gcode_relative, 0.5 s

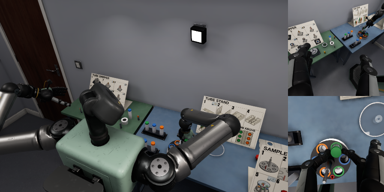R 602 -213 110, 32 -1 -95, -1 -100 1, 27, tips 0 -23 145, 23 91 138, 0 22 147, -23 90 139. L 318 500 452, 70 -46 -54, -58 -81 -6, 126, tips 0 76 145, 23 -74 147, 0 -74 147, -23 -74 147. Base. Camera -285 -368 1092, 73 38 -57, 44 -90 -4

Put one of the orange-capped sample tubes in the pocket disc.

T1 G91 G1 X4.6 Y15.4 Z38.9 A0.0 B0.0 C2.5 S45.0
T1 M100 (thumb) 0.0 -10.3 0.3
T1 M100 (index) 0.0 6.8 -5.2
T1 M100 (middle) 0.0 10.5 0.5
T1 M100 (ring) 0.0 6.1 -5.1
T2 G91 G1 X-0.1 Y-0.3 Z0.1
